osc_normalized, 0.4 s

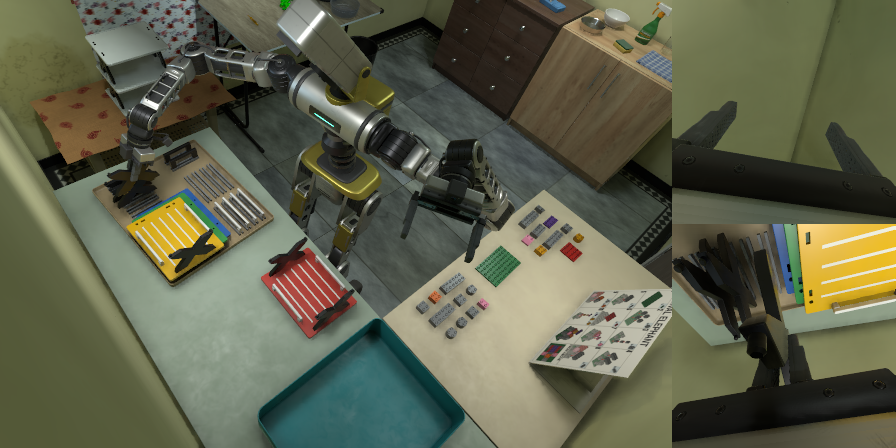R 526 -406 201, 42 -4 -91, 9 100 -1, 12. L 393 490 652, 93 34 -17, -34 94 0, 110. Base. Camera 875 558 1268, -51 -30 -81, -64 76 12

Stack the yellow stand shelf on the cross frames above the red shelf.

[0.032, 0.324, -0.254, 0.000, 0.000, 0.000, 1.00, 0.000, 0.000, 0.000, 0.000, 0.000, 0.000, -1.00, 0.000, 0.000, 0.000]
